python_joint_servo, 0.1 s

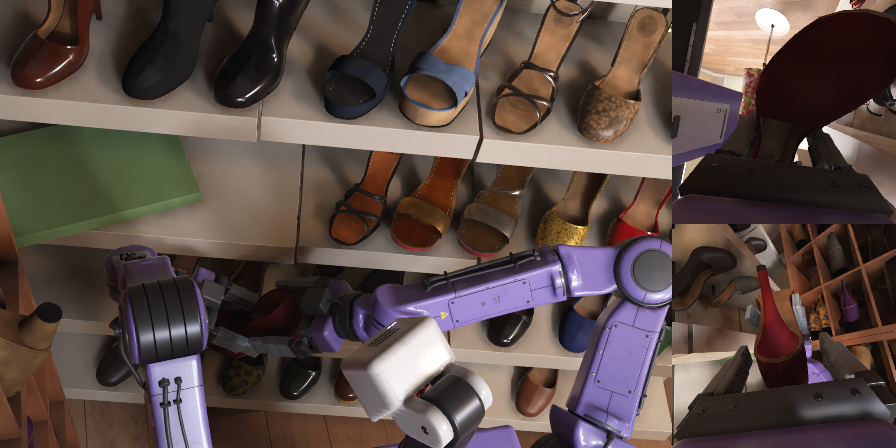R joints 130 33 72 132 56 38 -122, 394 92 310, 44 71 -55, -85 52 0, 94. L joints 145 1 -6 107 92 -109 -111, 415 110 241, -35 -85 -38, 93 -37 -4, 66. Torso joints 516. Camera -265 263 1479, 56 -21 -80, -21 -97 10
right.servo_j([2.277, 0.572, 1.257, 2.307, 0.978, 0.657, -2.136])
right.gripper.move(0.094)
left.servo_j([2.523, 0.014, -0.106, 1.863, 1.600, -1.907, -1.935])
left.gripper.move(0.066)
torso.move(0.516)

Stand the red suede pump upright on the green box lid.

right.servo_j([2.248, 0.537, 1.252, 2.282, 0.921, 0.657, -2.097])
left.servo_j([2.524, 0.014, -0.106, 1.863, 1.601, -1.908, -1.934])
left.gripper.move(0.056)
